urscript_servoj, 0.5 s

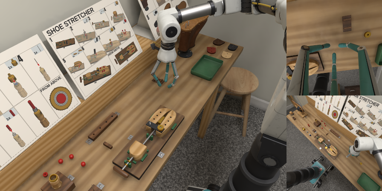R joints 64 58 -80 98 -106 80 -6, 476 -263 69, 0 0 -100, -69 -73 0, 35, tips 0 -23 200, 21 12 199, -21 12 200. Torso joints 423. Base. Camera 125 551 835, 36 -62 -69, -87 -50 0
servoj([1.1157, 1.0109, -1.3902, 1.7151, -1.8497, 1.3963, -0.1054])
rq_move(204)
set_thumb([0.000, -0.023, 0.200])
set_index([0.021, 0.012, 0.199])
set_middle([-0.021, 0.012, 0.200])
set_torso([0.423])
set_base([0.000, 0.000, 0.0000])

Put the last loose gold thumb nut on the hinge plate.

servoj([1.0958, 1.1839, -1.4088, 1.5617, -1.7656, 1.2836, -1.3191])
set_thumb([0.000, -0.024, 0.200])
set_base([0.000, 0.000, -0.0002])
